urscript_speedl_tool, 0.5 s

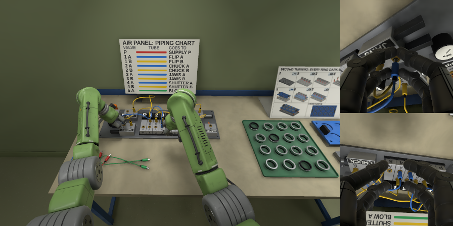R 22 585 463, -6 94 34, -98 0 -18, 21, tips 19 -19 147, 18 18 147, -18 19 146, -18 -19 147. L -263 665 568, 24 93 27, -81 4 58, 0, tips 18 6 146, 18 -6 146, -18 -14 147, -18 10 147. Base. Head 0 46. Camera 743, 0 72 70, 100 0 0

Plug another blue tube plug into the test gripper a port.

speedl(in_tool([0.000, 0.000, 0.000, 0.00, 0.00, 0.00]), a=5) # right
rq_move(213) # right
set_thumb([0.000, 0.000, 0.000]) # right
set_index([0.000, 0.000, 0.000]) # right
set_middle([0.000, 0.000, 0.000]) # right
set_ring([0.000, 0.000, 0.000]) # right
speedl(in_tool([0.005, -0.001, 0.011, 0.00, 0.00, 0.00]), a=5) # left
rq_move(255) # left
set_thumb([0.000, 0.000, 0.000]) # left
set_index([0.000, 0.000, 0.000]) # left
set_middle([0.000, 0.000, 0.000]) # left
set_ring([0.000, 0.000, 0.000]) # left
set_base([0.000, 0.000, 0.000])
set_head([0.00, 0.00])
